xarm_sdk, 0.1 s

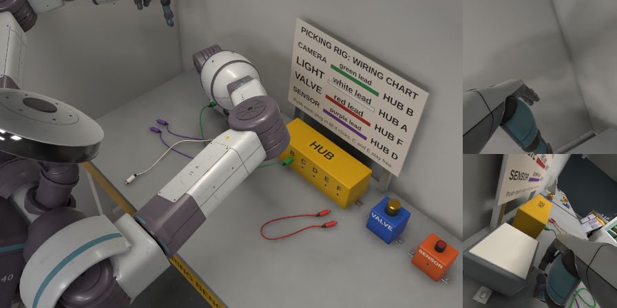R 744 104 37, 0 0 -100, -8 -100 0, 0, tips 24 43 132, 27 70 135, 9 55 79. L 756 516 276, 1 0 -100, 0 -100 0, 119, tips 22 14 152, 30 -130 154, 6 -130 154. Base. Camera -36 -740 1209, 44 50 -74, 75 -66 0
right.set_servo_cartesian([744.4, 104.3, 36.7, 180.0, -0.1, -4.7])
right.set_gripper_position(0)
right.move_thumb(23.8, 42.5, 132.4)
right.move_index(27.2, 70.1, 135.1)
right.move_middle(8.7, 55.3, 78.9)
left.set_servo_cartesian([756.4, 516.1, 275.5, -180.0, -0.6, -0.2])
left.set_gripper_position(850)
left.move_thumb(21.5, 13.6, 151.9)
left.move_index(29.9, -129.7, 153.6)
left.move_middle(5.8, -130.2, 154.5)
base.move(0.0, 0.0, 0.0)

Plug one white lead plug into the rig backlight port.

right.set_servo_cartesian([749.5, 103.9, 36.7, 180.0, -0.4, -4.7])
right.move_thumb(25.0, 49.8, 129.5)
right.move_index(28.2, 63.1, 131.7)
right.move_middle(8.7, 55.4, 78.9)
left.set_servo_cartesian([756.5, 516.2, 276.2, -180.0, -0.6, -0.2])
left.move_index(29.9, -129.6, 153.6)
left.move_middle(5.8, -130.1, 154.5)
